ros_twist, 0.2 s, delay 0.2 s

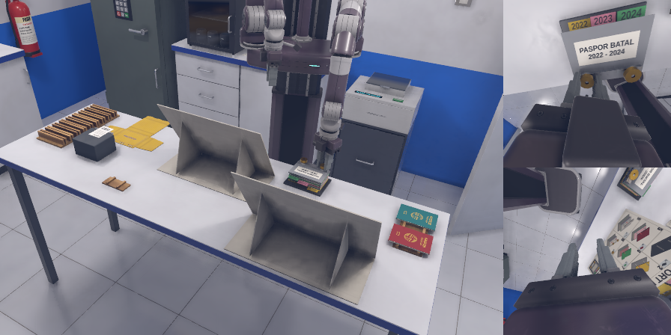R 309 -83 322, 0 0 -100, 95 31 0, 36. L 473 152 76, 0 0 -100, -65 -76 0, 26. Base. Camera 1778 79 915, -82 -13 -56, -17 98 3

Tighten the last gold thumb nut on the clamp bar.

right_twist: {linear: {x: 0.000, y: 0.000, z: 0.000}, angular: {x: 0.00, y: 0.00, z: 0.00}}
right_gripper: {position: 0.036}
left_twist: {linear: {x: 0.000, y: 0.000, z: 0.000}, angular: {x: 0.04, y: 0.01, z: -2.04}}
left_gripper: {position: 0.000}
cmd_vel: {linear: {x: 0.000, y: 0.000}, angular: {z: 0.00}}
